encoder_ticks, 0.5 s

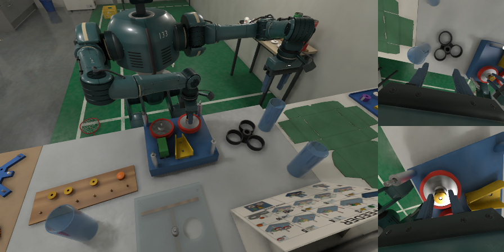R joints 94 -4 -100 98 -88 79 -159, 319 107 126, 0 0 -100, 98 -18 0, 35. L joints 105 73 -85 98 97 -109 22, 417 412 292, 0 0 -100, -7 -100 0, 60. Torso joints 357. Base. Camera 826 -76 693, -62 22 -76, 32 95 1
3113,2002,912,3159,1050,2950,243,35,3243,2882,1083,3166,3157,812,2302,60,357,0,0,2048

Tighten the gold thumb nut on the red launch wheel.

3112,2002,913,3159,1051,2950,240,22,3243,2882,1083,3166,3157,812,2302,60,357,0,0,2048
